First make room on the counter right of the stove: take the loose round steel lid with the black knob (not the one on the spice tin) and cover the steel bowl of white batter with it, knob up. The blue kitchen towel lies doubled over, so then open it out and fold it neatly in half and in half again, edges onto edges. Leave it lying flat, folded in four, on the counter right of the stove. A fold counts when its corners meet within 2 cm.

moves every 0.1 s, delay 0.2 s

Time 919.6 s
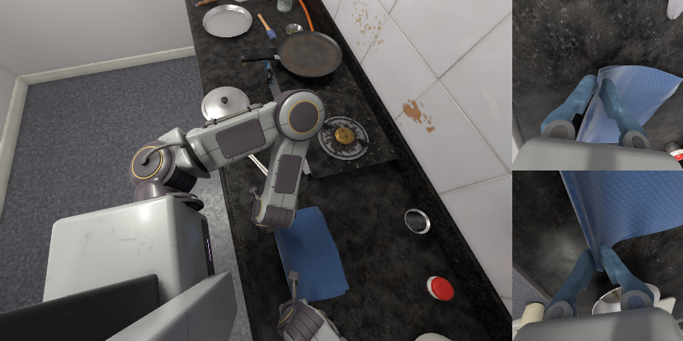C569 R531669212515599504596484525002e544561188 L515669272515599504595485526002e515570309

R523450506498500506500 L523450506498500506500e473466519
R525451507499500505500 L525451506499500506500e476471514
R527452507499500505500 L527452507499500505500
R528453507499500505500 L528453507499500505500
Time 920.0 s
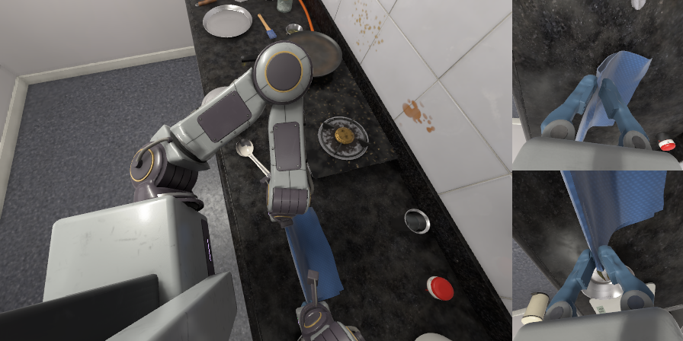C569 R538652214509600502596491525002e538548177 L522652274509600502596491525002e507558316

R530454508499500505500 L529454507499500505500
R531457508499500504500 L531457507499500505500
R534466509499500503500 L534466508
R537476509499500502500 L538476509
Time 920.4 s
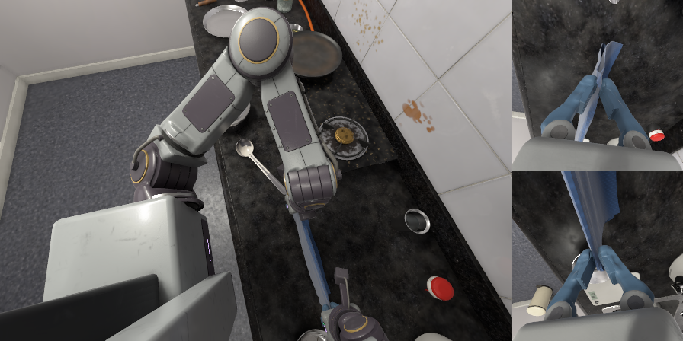C569 R549635217503600501597497525002e532541173 L533635277502600500597498526002e501550316

R542486510 L541487511500500501500
R544494511 L544493512
R546498512 L546498512
R546500512 L546500512
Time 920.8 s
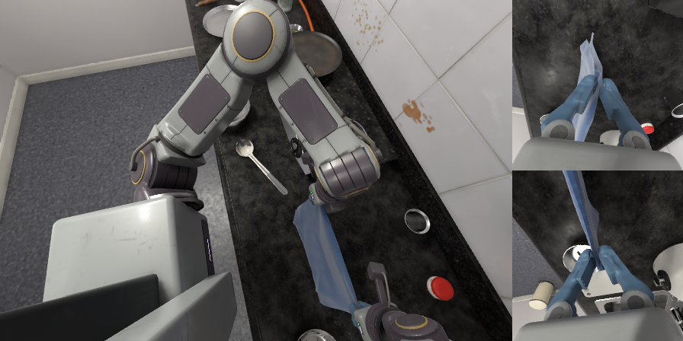C569 R560628220500600500597500525002e532541178 L544628280500600500597500526002e503549311

R544501511 L544501511
R541502510 L541502511
R534505509 L534505509
R526507507 L527507507
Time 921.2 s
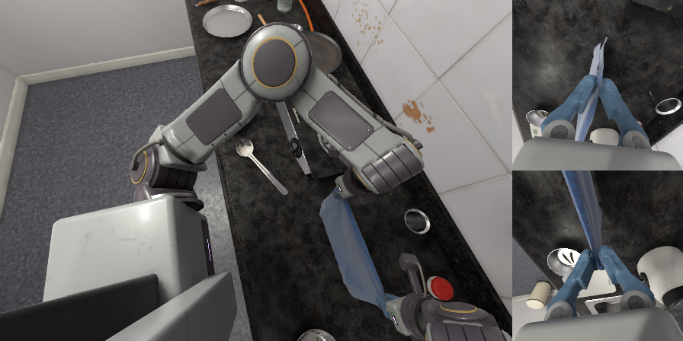C569 R576628224500600500597500525002e535547186 L560628284499600500597501526002e509552303

R517507505 L518507504
R510506503 L511506503
hold
R502502500
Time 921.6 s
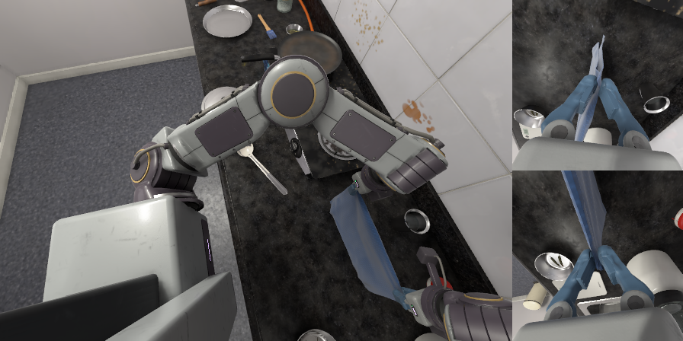C569 R583630226500600500597500525002e537551191 L567630286500600500597500526002e513555299

L501501500
hold
hold
hold
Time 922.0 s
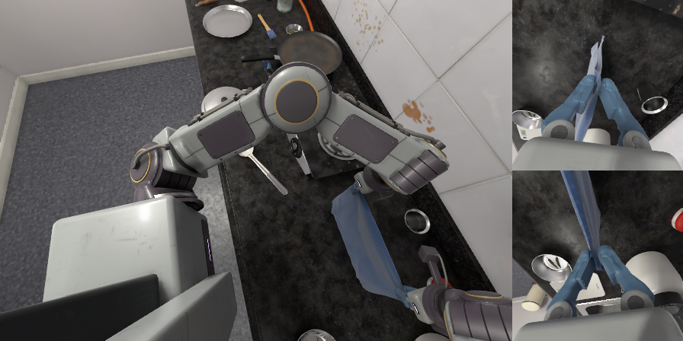C569 R584631226501600500597499525002e538552191 L568631286500600500597500526002e514556298

hold
hold
hold
hold
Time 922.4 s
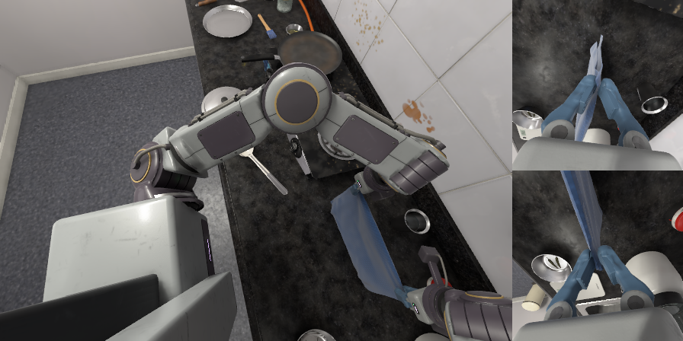C569 R584631226501600500597499525002e538552191 L568631286500600500597500526002e514556298

hold
hold
hold
hold
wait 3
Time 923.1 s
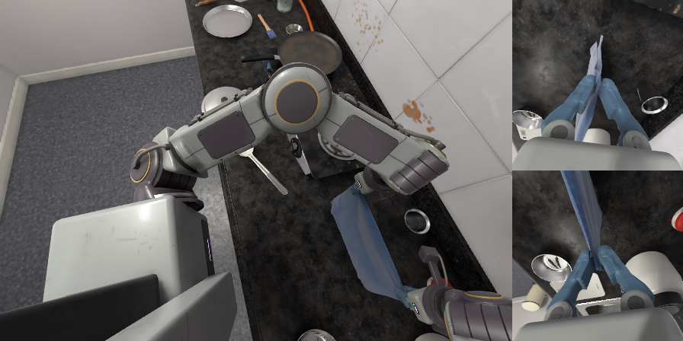C569 R584631226501600500597499525002e538552191 L568631286500600500597500526002e514556298

hold
hold
hold
hold
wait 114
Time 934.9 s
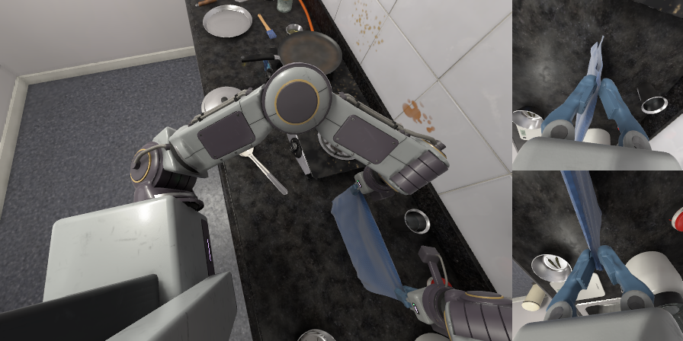C569 R584631226501600500597499525002e538552191 L568631286500600500597500526002e514556298

hold
hold
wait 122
R494498499500500501500 L494498498
R487497497 L485497496
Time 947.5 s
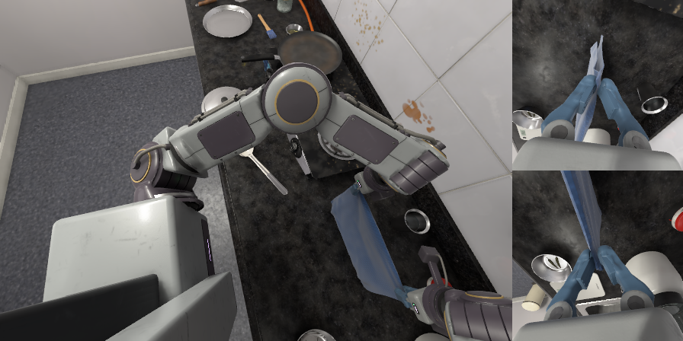C569 R584631226501600500597499525002e538552191 L568631286500600500597500526002e514556298

R472496493499500503500e496487483 L471496493499500502500
R458496489499500504500 L458496490499500504500
R447496486498499506500 L447497487498500506500
R441498485498499507500 L440498485498501507500
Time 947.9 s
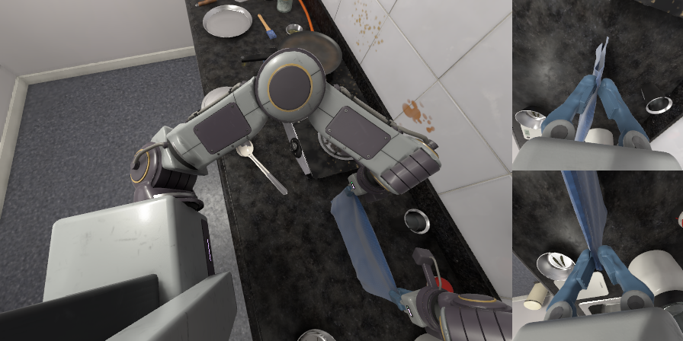C569 R576630224499600500597501525002e536548187 L560630284499600500597501526002e510552304

R437499484498500509500 L437500484498501508500
R436500484498500509500 L436500484498500509500
R436500483498500509500 L436500484498500509500e485500522
R436500483498500509500 L436500484498500509500
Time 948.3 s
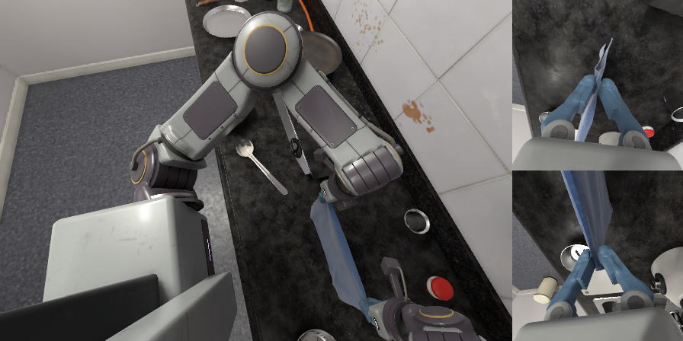C569 R554629218490599498596510525002e533542177 L538630278491600497596510525002e503549312

R438500484498500509500e495496476 L438500485498500509500
R441500485498500508500e496498479 L441501486498500508500
R448502487498500506500e497499483 L448502488499500506500
R456503489 L456503490
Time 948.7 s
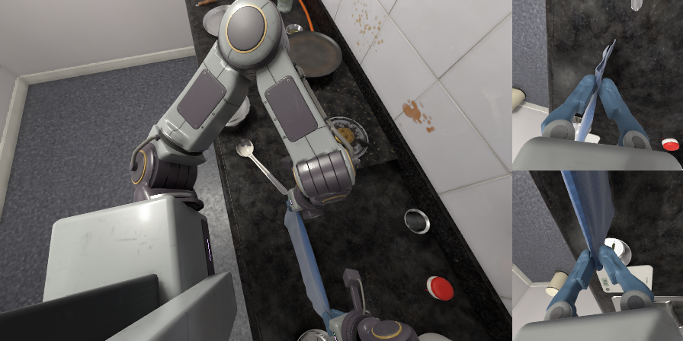C569 R536629213483598496595518525002e531540169 L520630273483598495595517525002e499550318

R466504491 L466504492
R474504493 L474504494
R482504495 L482504495
R489503497 L489503497
